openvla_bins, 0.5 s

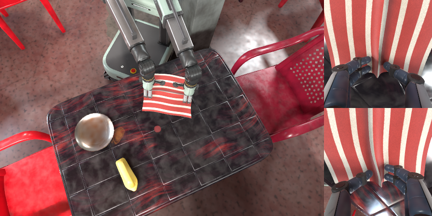R -67 -94 1228, -1 35 94, -14 93 -35, 25, tips 0 -20 142, 12 23 145, -12 21 145. L 135 -66 1219, -1 35 94, 15 -93 35, 27, tips 0 21 142, 12 -24 145, -12 -24 145. Camera 1860, 0 -34 -94

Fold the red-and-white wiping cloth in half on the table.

128 129 130 126 128 130 0 128 130 129 128 124 128 128 124 128 128 129 131 128 128 128 1 128 124 129 128 133 128 128 134 128
